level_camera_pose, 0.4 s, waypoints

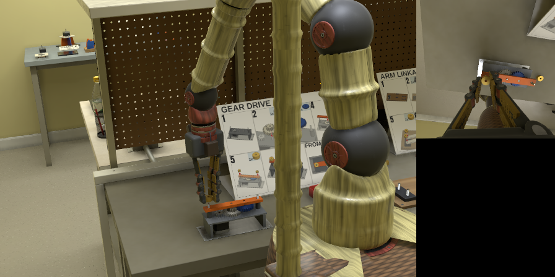R -35 666 1347, 1 100 -1, 88 0 47, 20. Base. Camera 783, -2 35 94, 100 5 0
R491667587501600499588500547020 B500500500

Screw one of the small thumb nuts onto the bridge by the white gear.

R490669587501600499589500545010
